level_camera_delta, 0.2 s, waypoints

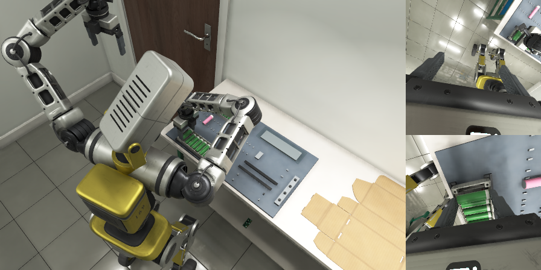R -55 1024 777, 0 100 0, 67 0 75, 64. L -324 628 854, 0 100 0, 90 0 -44, 110. Base. Camera 1076, 1 80 60, 100 -2 0

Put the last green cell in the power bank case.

R500507500500500500497 L500500500 B500500500
